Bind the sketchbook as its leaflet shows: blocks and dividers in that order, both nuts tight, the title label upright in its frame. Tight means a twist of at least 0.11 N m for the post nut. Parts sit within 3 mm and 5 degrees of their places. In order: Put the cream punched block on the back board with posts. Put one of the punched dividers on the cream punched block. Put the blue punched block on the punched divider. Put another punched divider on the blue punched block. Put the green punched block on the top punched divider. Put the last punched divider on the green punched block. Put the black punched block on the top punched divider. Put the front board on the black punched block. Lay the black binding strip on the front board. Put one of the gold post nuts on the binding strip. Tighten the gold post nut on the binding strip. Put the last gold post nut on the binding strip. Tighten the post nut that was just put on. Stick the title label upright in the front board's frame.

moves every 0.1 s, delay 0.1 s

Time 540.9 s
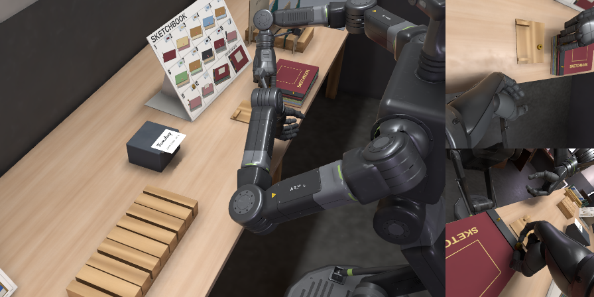C541 R536748600500600500498500400011t522528607i523565609m506544571r490540563l479539556e605684608 L552735543583538542551418474019t515470625i521436626m504437626r488436622l473434609e517722442

R501499500500531501500i495482488m500500497r500500497l500500498
R501498500500531500500e529495506
R499498499500529500500i495484490m500500497r500501497l500500498
R499498499500524500500t503516492i503488494m500500497l500501498
R500498498500513501500t502512494i502491496m500500497r500501498
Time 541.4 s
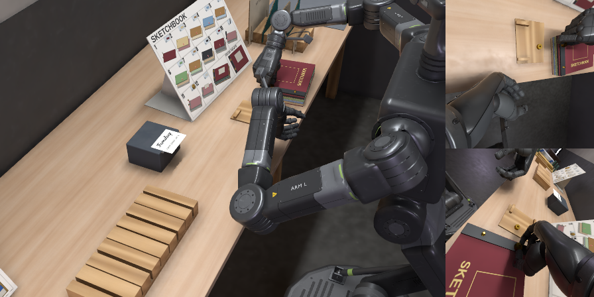C541 R536748601500600500447500415003t517533606i519559605m506544566r490540559l479540553e620683611 L553735543583538542551418474019t515470625i521436626m504437626r488436622l473434609e517722442

Rt502512493m500501498r499501498l500501499
R501499497500501500500t501514491i497489493l500501499
Rt503516490i501487492m500501499r500501499
R500499498t503513493i502490494r500502499
Rt502511496i502491497
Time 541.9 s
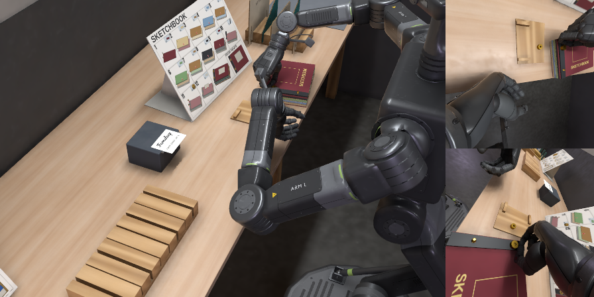C541 R536748601500600500437500423000t518541602i520553603m506545563r490542556l478541551e623682612 L552735543583538542551418474019t515470625i521436626m504437626r488436622l473434609e517722441

Rt500495504i499503505m500498512r500498510l501498509
Rt499499504i498500505
Rt500494503i499506503
Rt500490502i499510500m500500502
Rt499489501i498514500m500501501r500500501
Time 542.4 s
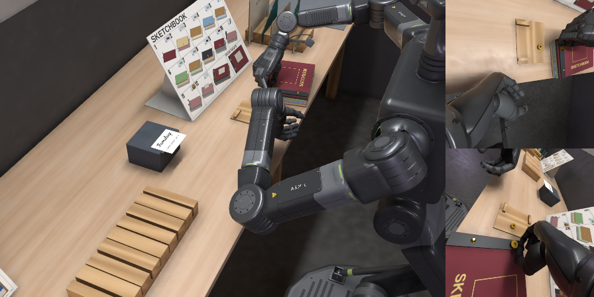C541 R536748601500600500437500423000t518539606i519554608m506543574r490540565l479539559e623682612 L552735543583538542551418474019t515470625i521436626m504437626r488436622l473434609e517722442

Rt500492500i499509500
Rt500497499i500503500
hold
R501498499500497500500
R502498497500482500500
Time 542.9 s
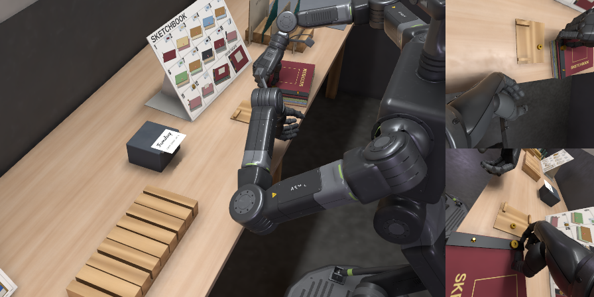C541 R536748601500600500437500423012t518528606i518566607m506544575r490540566l479539560e623682612 L552735543583538542551418474019t515470625i521436626m504437626r488436622l473434609e517722442

R503498496501464500500t500501500i500498500e470502496
R502498494500454500500t500502499m500500499e461502492
R502499494500454500500t500501500e459503490
R502499495500468500500t500504500i500495500
hold
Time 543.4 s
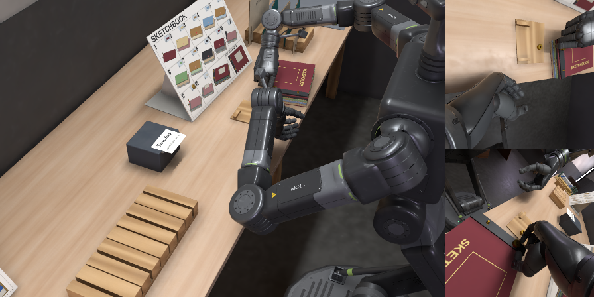C541 R537748599499600500490500400010t518530606i518565607m506544574r490540566l479540560e609684609 L552735543583538542551418474019t515470625i521436626m504437626r488436622l473434609e517722442

Ri500496500
Rt500502500i500501500
Rt500502500
Rt500502500
Rt500503500
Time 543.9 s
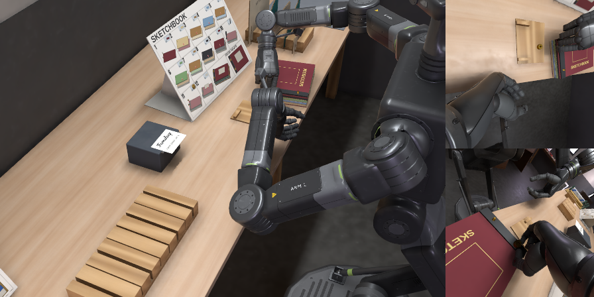C541 R537748599500600500501500400004t518534606i518563608m506544574r490540566l479540560e606684608 L553735543583538542551418474019t515470625i521436626m504437626r488436622l473434609e517722442

R501499499
Rt500502500
hold
Rt500501500
hold
Rt500499500
Rt500501498i501495498m500500499r500500499l500500499
Rt501508495i502489495m500500497r500500497l500500497
Rt502514491i503484491
Ri503484491m500500497r500500497l501500497
R501499499500501500500t502514492m500500497r500500497l501500498
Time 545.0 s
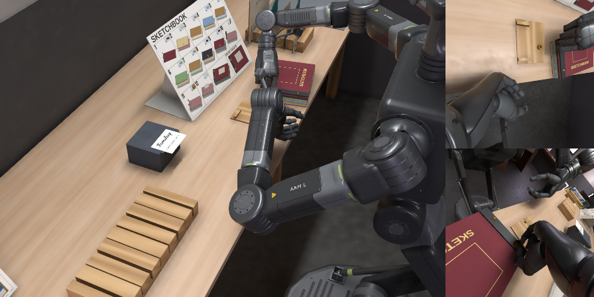C541 R537748599500600500501500400000t518538605i518562607m507544571r490540563l479540557e606684608 L552735543583538542551418474019t515470625i521436626m504437626r488436622l473434609e517722442

R501499500500511500500m500500497r500500497l501500498
R501499500500523500500t501514491m500500497r500500497l500500498
R502498500500531500500t501510495i500489495m500500497r500500497l500500498
R501498499500532500500m500500497l500500498
R500498499500531500500t499497504i497504503m500500508r500500507l500499506e530494505
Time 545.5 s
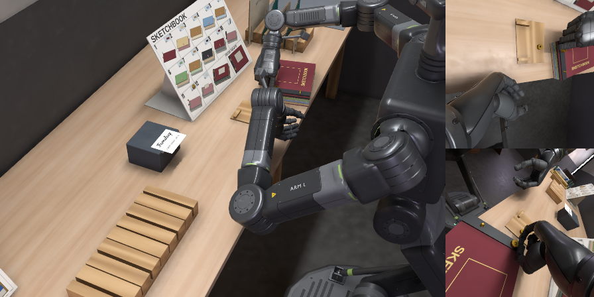C541 R538748600500600500468500405000t519544603i521554605m507544566r490540559l479540554e614684610 L553735543583538542551418474019t515470625i521436626m504437626r488436622l473434609e517722442

R500499499500530501500t499498501i497501501m500500508
R501498498500520501500t500505497i499494497m500500504r499501504l500500503
R501498498500509501500t502512492i502486492m500500497r500501498l500501498
R500498499500503500500t503514491i503485491r500500497l501500497
R500499499m500500497r500500497l501501497
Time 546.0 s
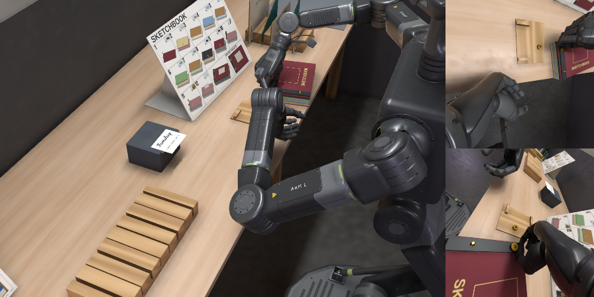C541 R538748600500600500437500422000t517543604i520553606m507543570r490540563l479539557e624682612 L552735543583538542551418474019t515470625i521436626m504437626r488436622l473434609e517722442

Rt503514491m500500497r500500497
Rm500500497r500500497l500500498
Rr500500498l500500498
Rt502509494i502492494m499500500r499500500l500500499
Rt501497500i500503499m500500504r500500503l500500503
Rt500488500i498512501m500500503r500500504
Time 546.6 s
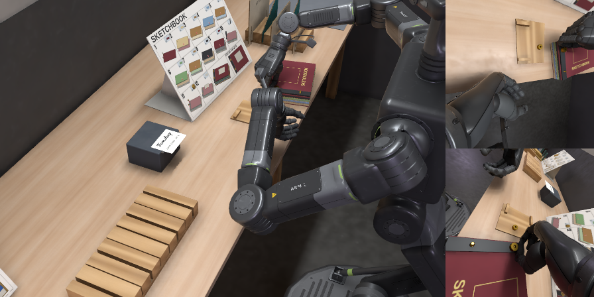C541 R538748600500600500437500422000t517543604i519553606m506543567r490540560l479540554e624682612 L552735543583538542551418474019t515470625i521436626m504437626r488436622l473434609e517722442

Rt500485503i498513502m500500507r500499503
Rt500487503r500500502l500500502
Rm500500502r500500502
Rt500498500m500501501l500500502
R500498499500498500500r500500502
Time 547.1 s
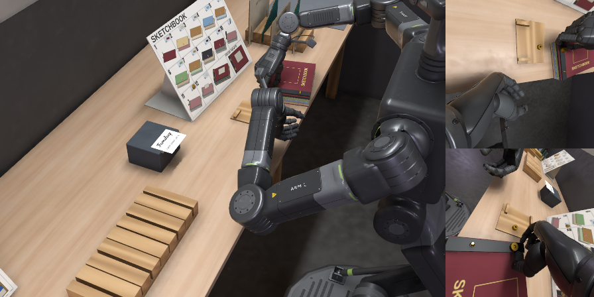C541 R538748600500600500437500422012t517528607i517566608m506543574r490540564l479540558e624682612 L552735543583538542551418474019t515470625i521436626m504437626r488436622l473434609e517722442

R500494498500483500500m500500501
R500490498500465500500
R500491497500456500500e461501493
R500494498500456500500e459498491
R500496498500469500500
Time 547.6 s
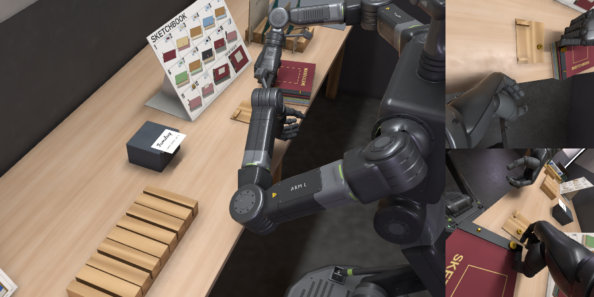C541 R538746599500600500472500404012t517528606i517566608m506543574r490540566l478540559e614683610 L552735543583538542551418474019t515470625i521436626m504437626r488436622l473434609e517722442

R501498498500486500500
R502498499501495500500
hold
hold
hold
